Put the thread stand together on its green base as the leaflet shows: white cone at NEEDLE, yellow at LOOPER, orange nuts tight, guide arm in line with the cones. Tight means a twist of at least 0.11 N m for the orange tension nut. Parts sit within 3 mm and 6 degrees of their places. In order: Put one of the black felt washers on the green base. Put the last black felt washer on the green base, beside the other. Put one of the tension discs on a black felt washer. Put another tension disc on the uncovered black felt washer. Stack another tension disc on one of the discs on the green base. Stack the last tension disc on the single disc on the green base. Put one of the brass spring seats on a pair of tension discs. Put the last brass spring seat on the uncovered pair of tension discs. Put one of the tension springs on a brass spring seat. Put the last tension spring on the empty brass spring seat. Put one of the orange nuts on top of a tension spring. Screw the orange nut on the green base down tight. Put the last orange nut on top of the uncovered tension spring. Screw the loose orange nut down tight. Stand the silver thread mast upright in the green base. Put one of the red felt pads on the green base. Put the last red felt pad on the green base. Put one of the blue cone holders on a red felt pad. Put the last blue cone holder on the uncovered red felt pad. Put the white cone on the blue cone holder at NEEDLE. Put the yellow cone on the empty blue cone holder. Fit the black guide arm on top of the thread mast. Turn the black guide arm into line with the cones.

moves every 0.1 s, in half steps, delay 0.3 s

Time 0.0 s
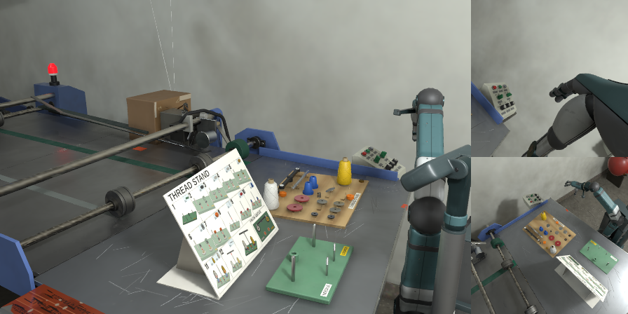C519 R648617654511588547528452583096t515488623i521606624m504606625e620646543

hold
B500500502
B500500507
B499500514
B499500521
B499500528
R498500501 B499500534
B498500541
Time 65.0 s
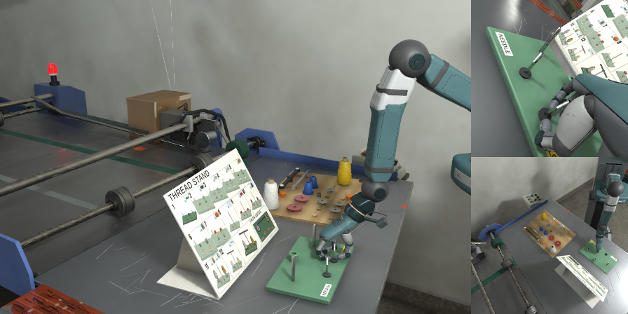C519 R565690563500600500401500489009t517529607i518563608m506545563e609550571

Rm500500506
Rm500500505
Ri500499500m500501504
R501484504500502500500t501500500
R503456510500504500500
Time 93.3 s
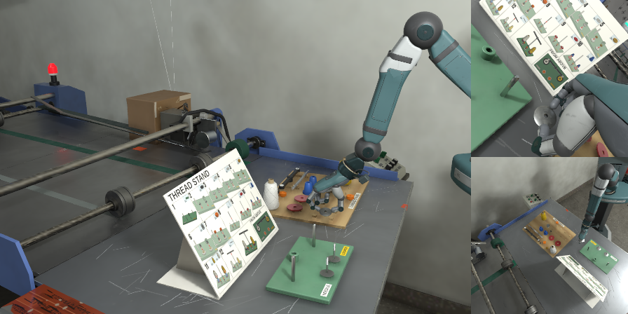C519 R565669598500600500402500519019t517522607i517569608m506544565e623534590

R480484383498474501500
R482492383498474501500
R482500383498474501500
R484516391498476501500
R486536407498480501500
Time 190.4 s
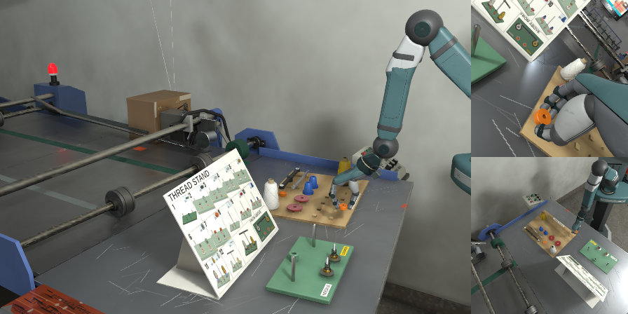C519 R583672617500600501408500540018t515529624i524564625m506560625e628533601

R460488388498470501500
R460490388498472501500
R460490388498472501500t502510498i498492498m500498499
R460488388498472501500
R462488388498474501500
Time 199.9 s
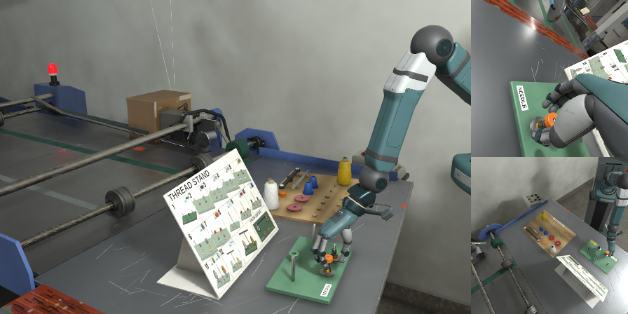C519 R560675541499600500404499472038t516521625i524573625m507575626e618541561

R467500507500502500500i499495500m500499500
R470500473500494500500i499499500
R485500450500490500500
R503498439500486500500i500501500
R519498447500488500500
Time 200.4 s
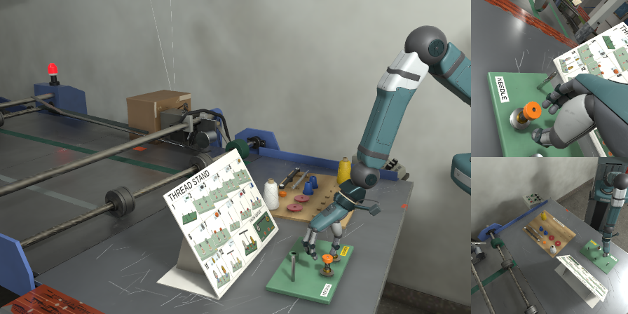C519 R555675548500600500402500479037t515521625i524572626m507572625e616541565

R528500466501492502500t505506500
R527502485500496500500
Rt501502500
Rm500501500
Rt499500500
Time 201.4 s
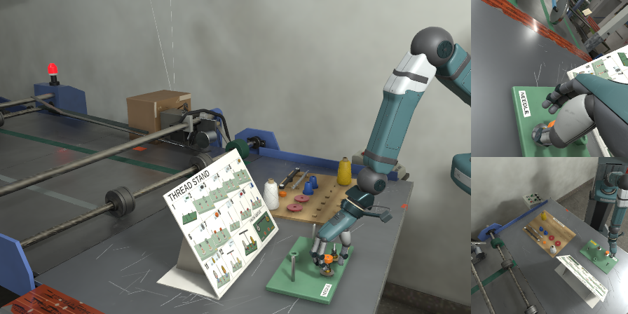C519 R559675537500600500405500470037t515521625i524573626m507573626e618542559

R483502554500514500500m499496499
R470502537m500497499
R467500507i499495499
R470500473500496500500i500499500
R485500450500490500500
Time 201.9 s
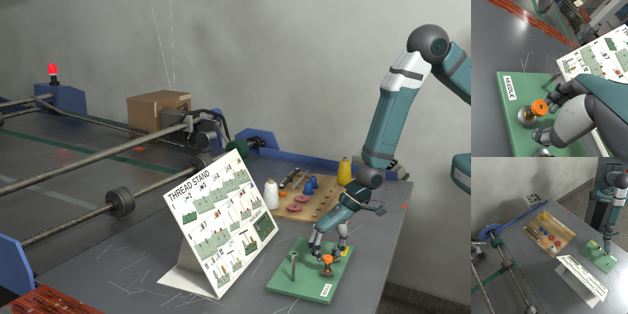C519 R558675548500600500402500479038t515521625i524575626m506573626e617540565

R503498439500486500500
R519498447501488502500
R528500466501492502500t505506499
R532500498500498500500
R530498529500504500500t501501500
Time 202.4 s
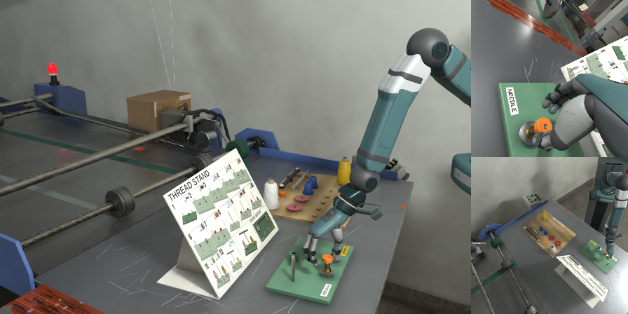C519 R555675540500600500404500473042t512516625i524573626m507573625e616543562

R516500552500510500500
R497502561500514500500t499499500
R483502554499514498500
R472500536499510498500i499496499m499497500
R468500504500502500500i499495499m499500500
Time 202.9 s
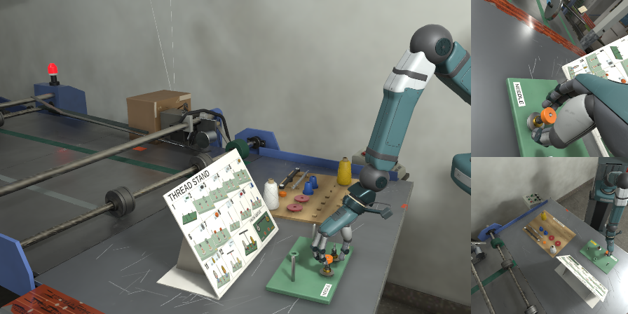C519 R560675544499600500403499474040t516521624i524575626m507577626e618540562

R470500473500494500500i500499499
R485500450500490500500
R501498442500488500500i500501500
R517498448501488502500
R528500466501490502500t504506500
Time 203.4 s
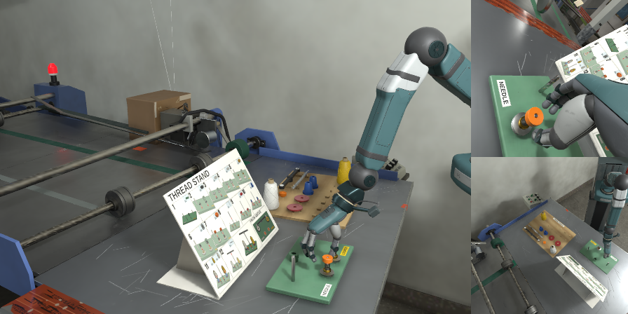C519 R553675545500600500403500477037t515520624i524572625m506573625e616542564

R534500497500498500500
R530500529498506501500
R515500550500510500500t500500501
R497500561500514500500t500499500
R483502554499512498500m500495499
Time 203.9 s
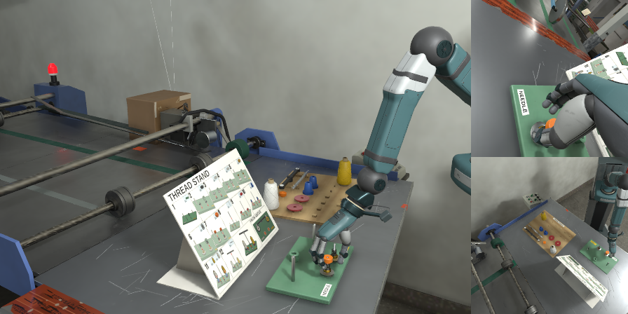C519 R559675538500600500404500471037t515521624i524573625m506573625e618541560

R472500536499510498500
R466500505500502500500i499495500m500499500
R470500473500494500500i500499500
R485500450502490499500
R503498441500486500500
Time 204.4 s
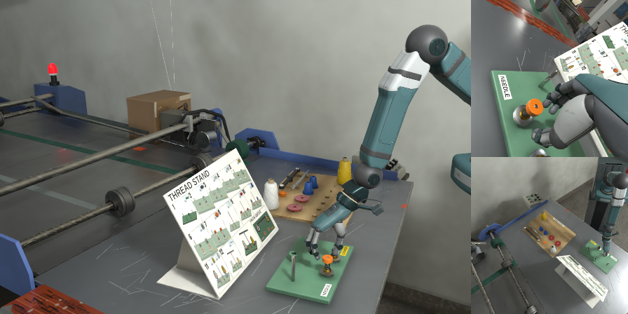C519 R556675549500600500402500480037t515520624i524573625m506572625e617541565

R517498448501488502500
R528500466500492500500t503506500
R532500498500498500500
R530500529498506501500
R517500549498510501500
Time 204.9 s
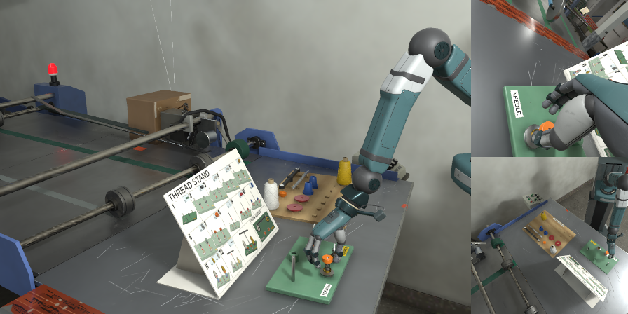C519 R556675538500600500404500471039t515519624i524573625m506573625e617542560

R499500560500514500500t500499500
R483502554501512498500t500499500
R471500539499508498500m500497499
R467500507500502500500i499495500
R470500473500496500500i499499500m501500500
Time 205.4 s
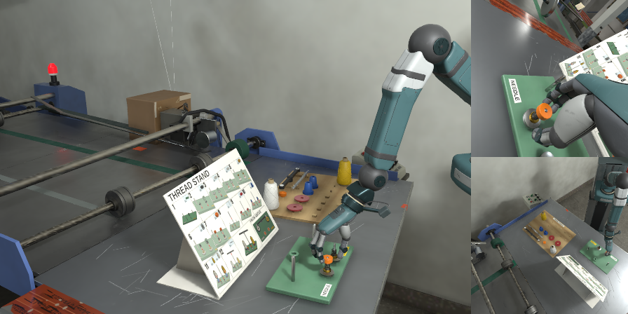C519 R559675547500600500403500477040t515521624i525578626m506574625e618540563

R485500450500490500500
R503498439501486502500m500501500
R519498447501488502500t502502500
R528500466500492500500t504506500
R526500483500496500500
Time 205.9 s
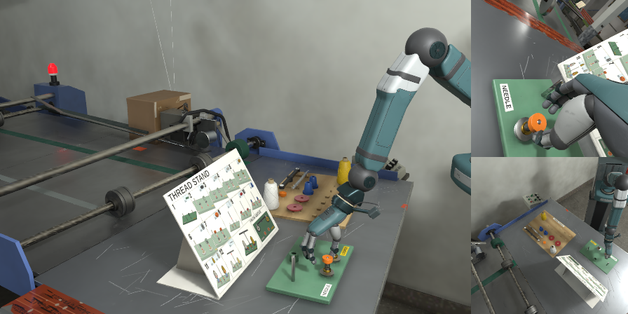C519 R554675543500600500403500475041t512517625i523573625m507573625e616542563

Rt501501500
hold
Rt499500500
R500502500
R508500514500502500500
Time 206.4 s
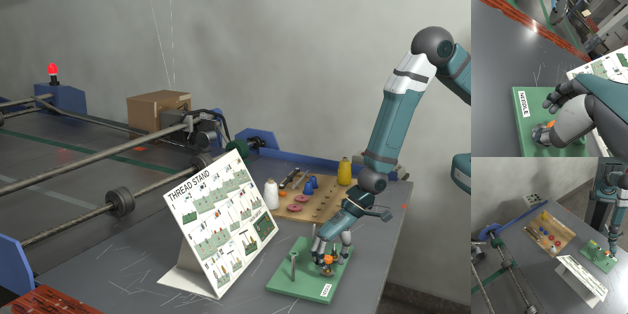C519 R559675537500600500405500470037t516521625i523573625m506573625e618541559

R515500535500506500500
R512500553500510500500
R497500561500514500500
R483502554499514498500m500495500
R471500539
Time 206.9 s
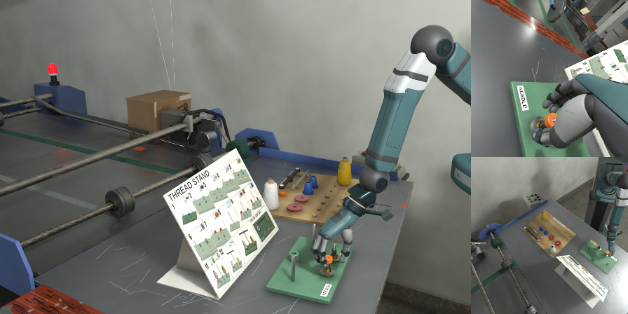C519 R560675541499600500404499472038t515521625i523573625m507575625e618541561

R467500507i500495499m500499500
R470500473500494500500i500499500
R485500450500490500500
R501498440501486502500
R519498447501488502500t503502500
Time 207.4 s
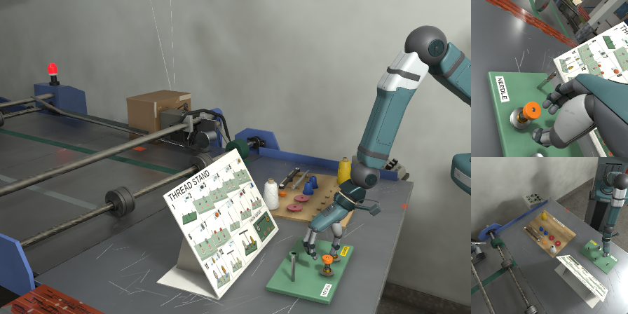C519 R555675548500600500402500479036t515521625i524572625m507572625e616541565

R528500466500492500500t505506499
R532500498500498500500
R530500529498506501500t501501500
R517500549498512501500
R497500561500514500500t499499500
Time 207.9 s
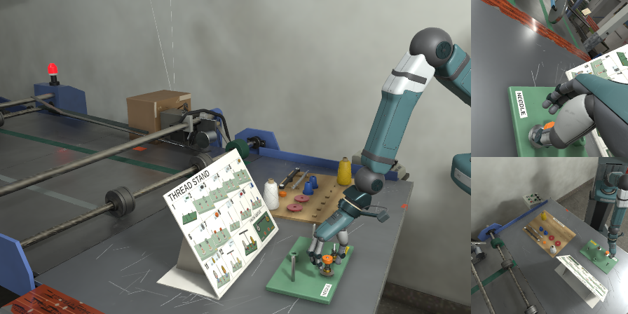C519 R558675537500600501405500470037t515521624i523573625m506573625e617542560

R483502554501512498500
R473500538501508498500
R469500506500502500500i500495499
R470500471500496500500i500499500
R484500448500490500500
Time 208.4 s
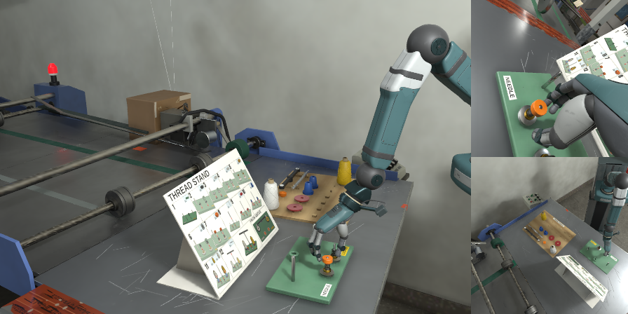C519 R558675549500600500402500479038t515521624i524575626m506573625e617540565

R501498440501486502500
R518498450501488502500
R528500466500492500500t504506500
R532500498500498500500
R530500529500504500500t501501500
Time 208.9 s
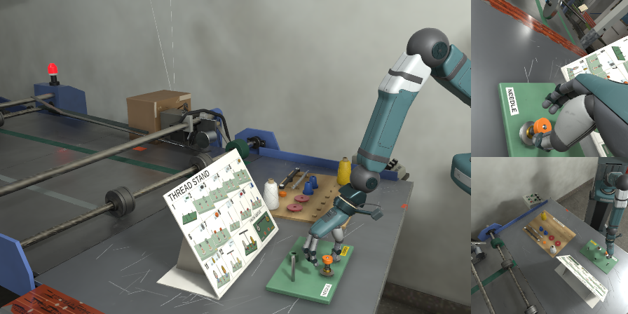C519 R555675540500600500404500472042t513516624i524573625m506573625e616542562

R517500549500510500500
R497500561500514500500
R483502554499514498500
R473500538500510500500m500497499
R469500506500502500500i499495499m500499500
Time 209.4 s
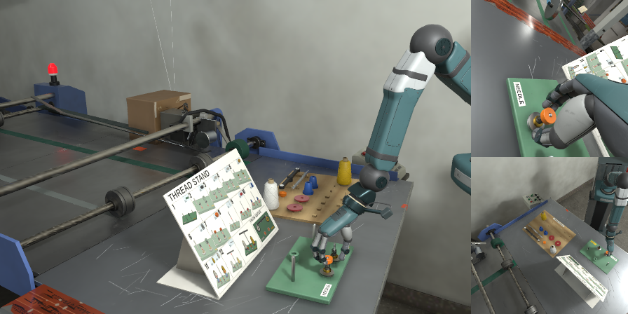C519 R560675544499600500403499474040t515521624i524575626m507577626e618540562

R470500473500494500500i500499499
R482500449500490500500
R501500440500486500500i500501500
R519498447500488500500
R528498466500492500500t505506500
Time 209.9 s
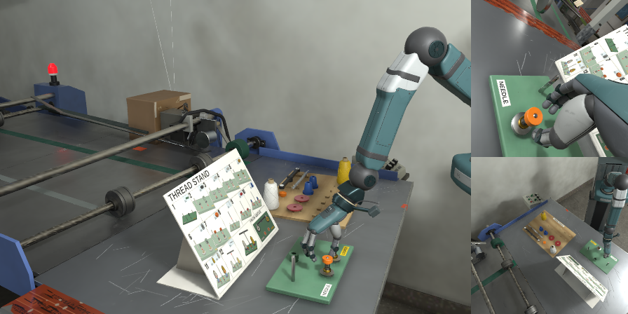C519 R554675545500600500403500477037t515521624i523572625m506572625e616542564

R532500498500498500500t502504500
R530500529498504501500t500501500
R518500551498510501500
R497500561500514500500
R483502554499512498500
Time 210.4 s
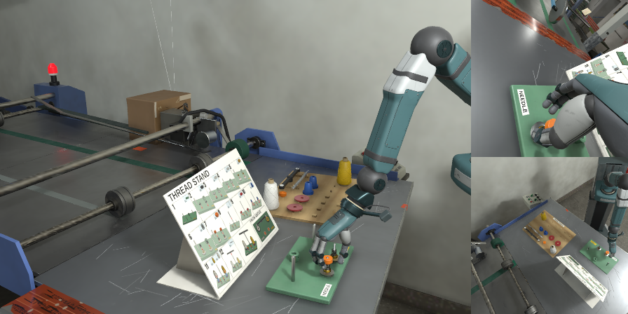C519 R559675538500600500404500471037t516521624i523573625m506572625e618541560

R471502539500510500500i499495500m500496499
R467500507500502500500i500495500m500499500
R470500473500494500500i500499500
R485500450500490500500m500501500
R503498441500486500500
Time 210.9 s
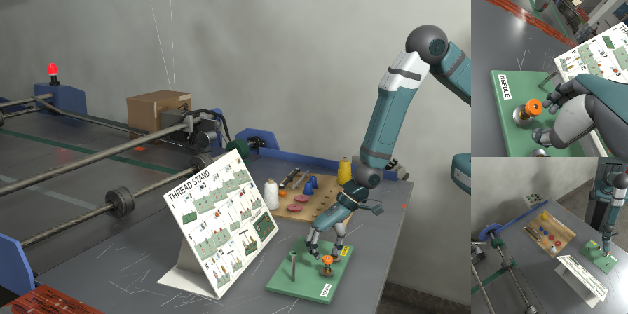C519 R556675550500600500402500480037t515521624i524573625m507572625e617541565

R517498448500488500500
R528498464500492500500t505506500
R526500483500496500500
R515500496t501501500
hold
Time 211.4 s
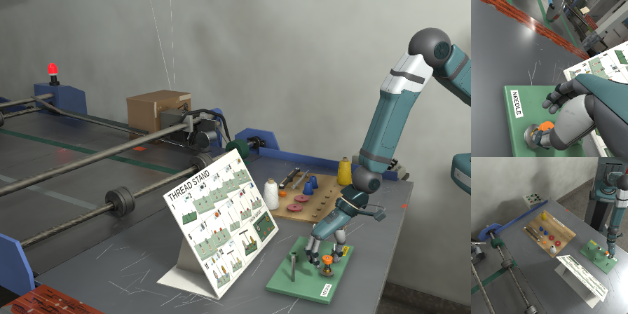C519 R556675538500600500404500471039t514519624i524573625m507573625e617542560

R501500498500500500500t499500500
hold
R500500508502498501500
R495504520507494502500
R493506527516484506500
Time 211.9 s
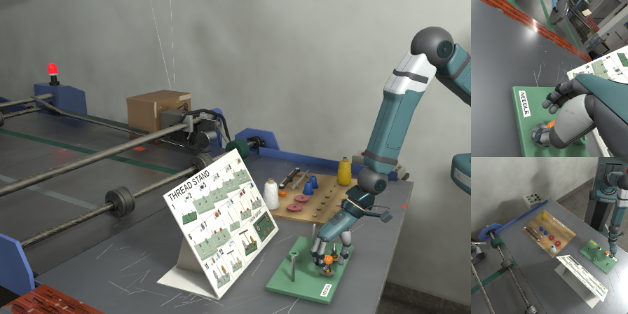C519 R559675536500600500405500470037t515521624i524573625m507573625e618541559

R493506529525470510500
R499504521533456516500
R504504507537448521500
R504502499527458518500
R501500498513480509500
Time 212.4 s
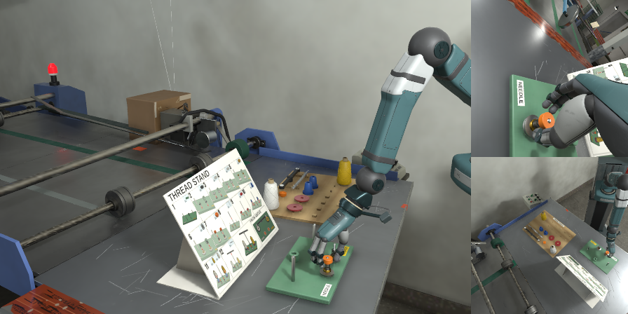C519 R557676542493599513411500455037t515521624i524573625m507573625e617542561

hold
R501500502500500500500
Rt500501500i500499500m500499500
R500500500t500505500i500496500m500495500
hold
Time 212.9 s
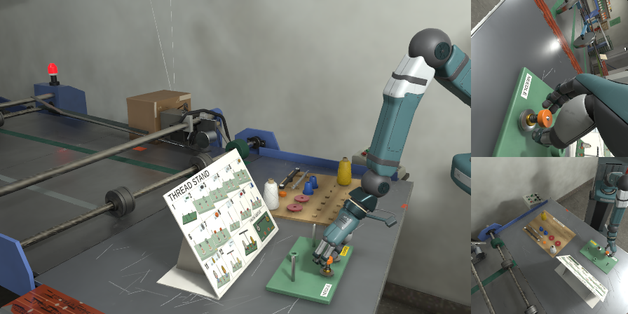C519 R557676543479594525424500435037t515521624i524573625m507573625e617542560

Rt500505500i500496500m500495500
Rt500504500i500495500m500495500
Rt500504500m500495500
Rt500504500i500495500m500495500
Rt500499500i500499500m500499500
Rt501510497i499495498m500495498
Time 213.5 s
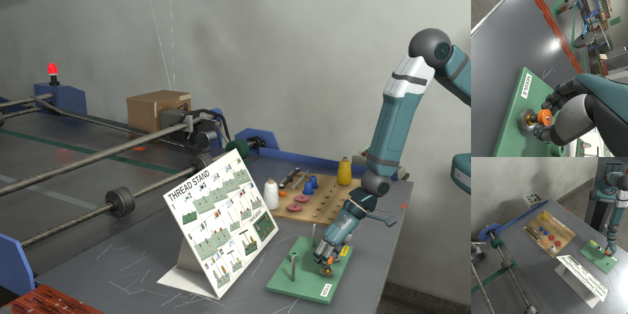C519 R557676543479594525424500435026t515527624i524568625m507567625e617542560

Rt502521493i498490497m499491496
Rt503528489i498486495m499487494
R500500500493510496500t503526490
R497498503482526488500t503526490i498485495
R495496503475538484500m500488495
R495498503473542484500
R495498505474542486500
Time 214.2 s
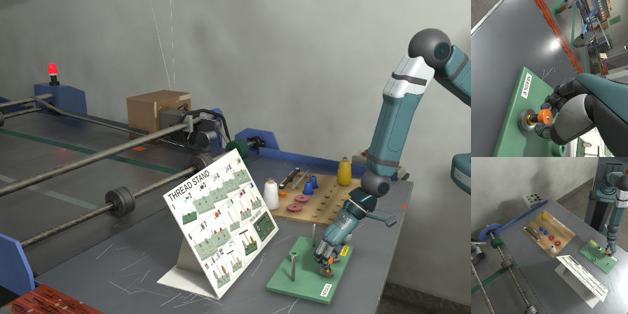C519 R557677543480595524422500437019t515531624i524565625m506563625e617543560

R497498505472542489500
R497498505471542493500
R498498507472542495500t508526490i498487496
R500498506472542495500
R500500506470542497500
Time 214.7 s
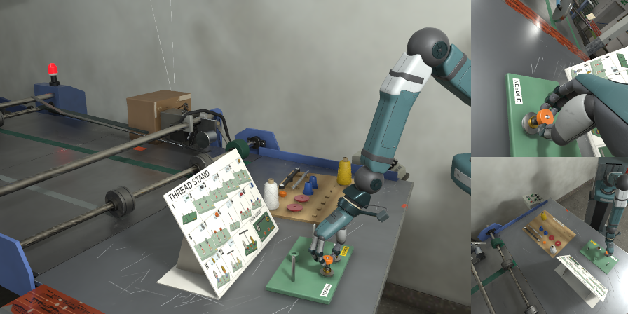C519 R557676543499600504405500469017t512531623i524564625m507563624e616542562

R502500506469540502500
R502500506468540504500t510526490
R502502506476530502500
R501500502488516501500
hold
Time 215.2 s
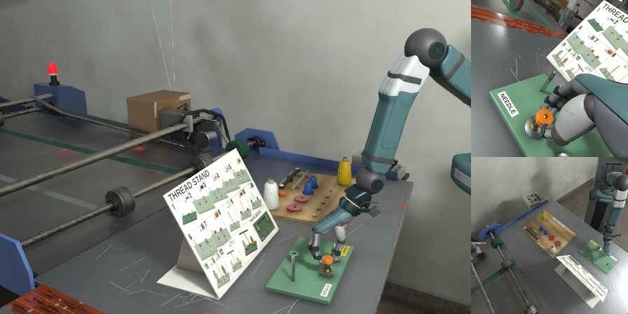C519 R557676544499598478400500505017t511531623i524563625m507563624e615543564

R498500501t511526490
Rt511525491m499489496
Rt505512497i499494498m499495498
Rt499500500i500501500m500501500
Rt499498500i500502500m500503500
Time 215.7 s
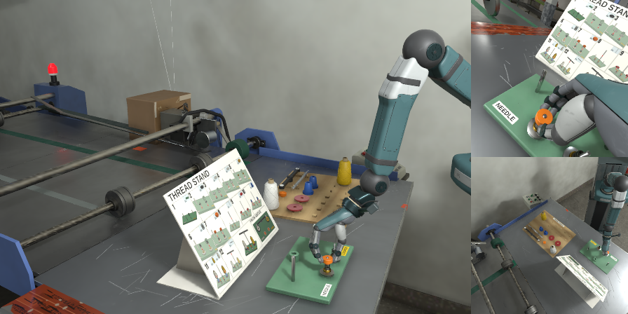C519 R557676544494594468402500519017t511531623i524564625m507563624e615544564

Rt500496500i500504500m501505500
Rt502493500i500507500m500508500
Rt504493500i500506500m500506501
Rt504495500
Rt503499500
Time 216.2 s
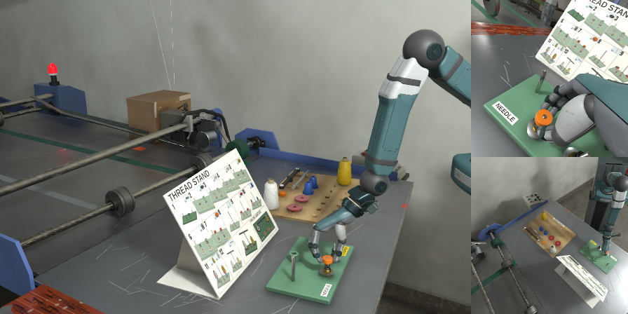C519 R557676544494594468402500519023t510528624i524566625m507565624e615544564

R499500498512484499500
R498498494531462498500
R498498492543444499500
R500498492546438502500
R502498491545438507500
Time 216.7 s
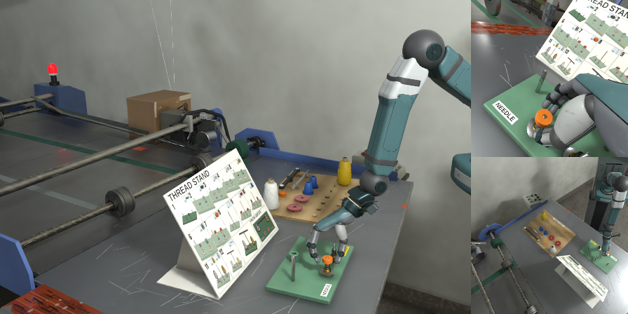C519 R557676544495595471401500516035t515522624i524572625m507571625e615543564

R502498491542438512500
R504500491541438516500
R506502492541438522500
R507502494530454519500
R503502497515478511500
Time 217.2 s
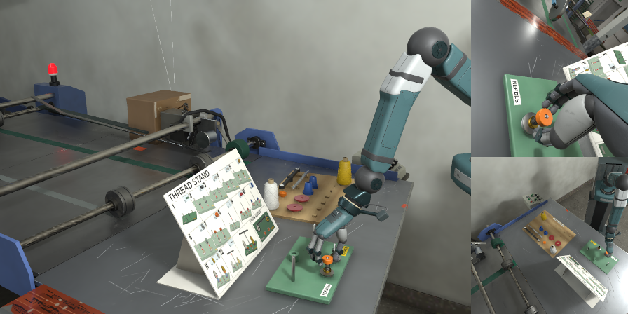C519 R557676543496600508407499463034t515522624i524572625m507571625e617542562

hold
hold
Ri500499500m500499500
Rt500504500i500496500m500495500
hold
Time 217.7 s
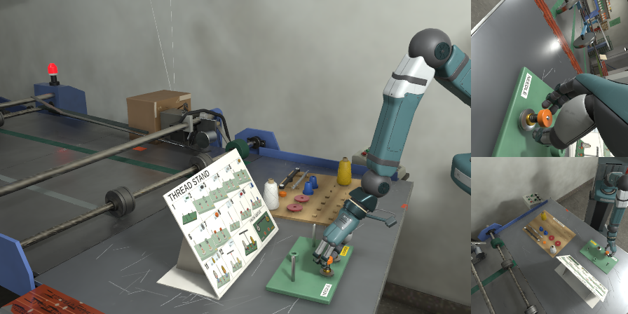C519 R557676543478594525424500435034t515522624i524572625m507571625e617543560

Ri500495500m500495500
Rt500503500i500495500m500495500
Rm500495500
Rt500503501i499495500m500495500
Rt500499501i499500500m500499500
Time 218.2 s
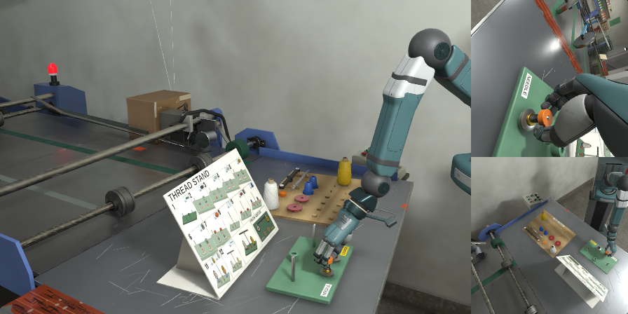C519 R557676543478594525424500435025t515526624i524567625m507566625e617543560

Rt501510498i499495499m499495498
Rt502520493i498490496m499490495
Rt503527489i498486495m499486493
R501498502493510496500t503525490
R497496503482526488500t503526490i498485495m499485494
R495496503475538484500
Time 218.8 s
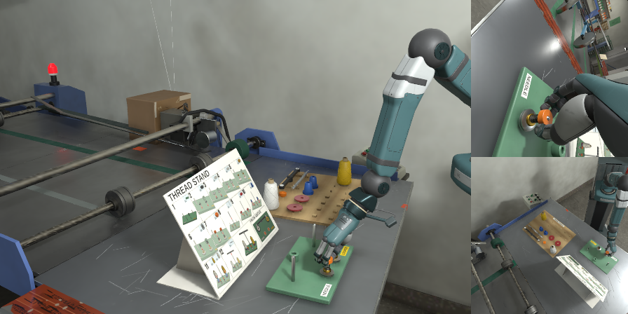C519 R557677543478594525424500435019t515529624i524564625m506563625e617543560

R495496505473542484500
R498496507472542487500t507526490m500486494
R498496507472542489500
R498498509471544491500
R500498508471544493500
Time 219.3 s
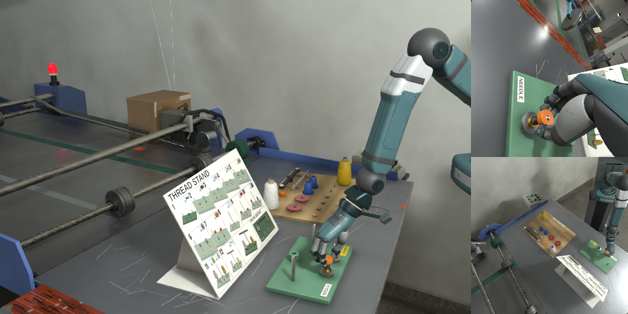C519 R557677543494599512409500458018t511529624i524562625m506562625e617542561

R500498508470542495500
R502500508470542497500t510527490
R502500508469542500500
R504500507468540502500
R503502505476530502500
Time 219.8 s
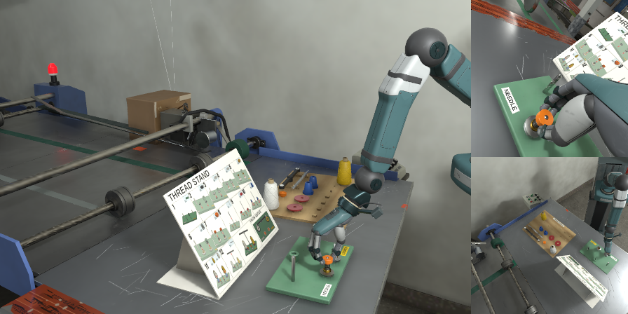C519 R557676543500599486400499494018t510529623i524562625m507562625e616542563

R501502504488516501500t513527490
hold
R501500502
Rt514526491i497487496
Rt507513497i498494498m499493498
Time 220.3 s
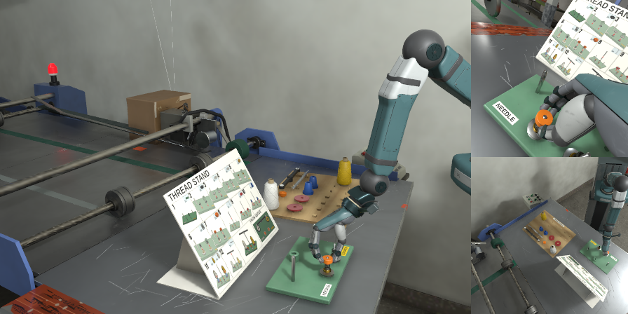C519 R557676544494594468402500519018t509530623i524562625m507563625e615544564

Rt499500500i500500499m500501500
Rt500498500i500502500m500502500
Rt500496500i500504500m501504500
Rt503491500i500509500m500509500
Rt505491501i499510500m500510500
Rt505495501i499506500m500506500
hold
